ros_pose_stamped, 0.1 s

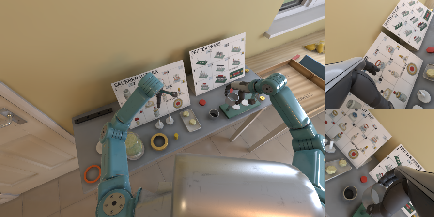R 566 -231 197, 0 0 -100, 85 53 0, 51, tips 15 13 124, 21 78 125, 4 78 126. L 542 147 254, 0 0 -100, -100 0 0, 96, tips 15 12 123, 21 -106 124, 4 -106 125. Base. Camera 85 101 846, 54 4 -84, 1 -100 -4
right_pose: {position: {x: 0.5659, y: -0.2310, z: 0.1970}, orientation: {x: 0.484, y: 0.875, z: 0.000, w: 0.001}}
right_gripper: {position: 0.0505}
right_thumb: {thumb_x: 0.0151, thumb_y: 0.0126, thumb_z: 0.1243}
right_index: {index_x: 0.0214, index_y: 0.0778, index_z: 0.1253}
right_middle: {middle_x: 0.0040, middle_y: 0.0783, middle_z: 0.1257}
left_pose: {position: {x: 0.5420, y: 0.1473, z: 0.2537}, orientation: {x: -0.707, y: 0.707, z: 0.002, w: 0.001}}
left_gripper: {position: 0.0960}
left_thumb: {thumb_x: 0.0152, thumb_y: 0.0120, thumb_z: 0.1231}
left_index: {index_x: 0.0212, index_y: -0.1057, index_z: 0.1242}
left_middle: {middle_x: 0.0041, middle_y: -0.1062, middle_z: 0.1253}
base: {forward: 0.0000, left: 0.0000, turn_left: 0.000}

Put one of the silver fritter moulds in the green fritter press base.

right_pose: {position: {x: 0.5660, y: -0.2298, z: 0.1975}, orientation: {x: 0.484, y: 0.875, z: -0.001, w: 0.001}}
right_gripper: {position: 0.0356}
right_thumb: {thumb_x: 0.0164, thumb_y: 0.0314, thumb_z: 0.1215}
right_index: {index_x: 0.0205, index_y: 0.0655, index_z: 0.1232}
right_middle: {middle_x: 0.0040, middle_y: 0.0711, middle_z: 0.1234}
left_pose: {position: {x: 0.5418, y: 0.1484, z: 0.2536}, orientation: {x: -0.707, y: 0.707, z: 0.000, w: 0.000}}
base: {forward: -0.0001, left: -0.0055, turn_left: -0.033}
